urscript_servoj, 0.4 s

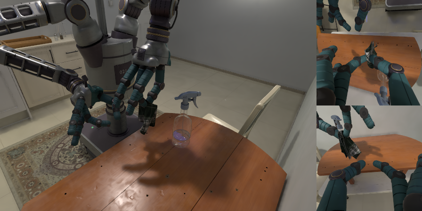R joints 103 73 42 141 -51 -49 29, 547 -385 888, 97 2 -26, 0 -100 -9, 26, tips 0 -28 232, 37 164 207, 0 26 235, -37 164 207. L joints -10 61 34 85 -46 51 -27, 661 -276 981, 1 -25 -97, -2 97 -25, 0, tips 0 14 232, 37 -124 233, 0 -14 235, -37 -124 232. Torso joints 120. Camera 1115 -720 1354, -56 64 -53, 74 67 2
servoj([1.8001, 1.2782, 0.7352, 2.4630, -0.8868, -0.8510, 0.4987]) # right
rq_move(222) # right
set_thumb([0.000, -0.028, 0.232]) # right
set_index([0.037, 0.164, 0.207]) # right
set_middle([0.000, 0.026, 0.235]) # right
set_ring([-0.037, 0.164, 0.207]) # right
servoj([-0.1690, 1.0680, 0.5888, 1.4917, -0.8066, 0.8892, -0.4690]) # left
rq_move(255) # left
set_thumb([0.000, 0.014, 0.232]) # left
set_index([0.037, -0.124, 0.233]) # left
set_middle([0.000, -0.014, 0.235]) # left
set_ring([-0.037, -0.124, 0.232]) # left
set_torso([0.120])

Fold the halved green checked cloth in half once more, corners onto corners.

servoj([1.6674, 1.4527, 0.6612, 2.4322, -0.9161, -1.0048, 0.3115]) # right
set_middle([0.000, 0.026, 0.234]) # right
set_ring([-0.037, 0.165, 0.207]) # right
servoj([-0.1872, 1.0483, 0.5872, 1.4787, -0.7964, 0.9398, -0.4676]) # left
set_thumb([0.000, 0.000, 0.226]) # left
set_middle([0.000, 0.008, 0.225]) # left
set_ring([-0.037, -0.124, 0.233]) # left
set_torso([0.119])
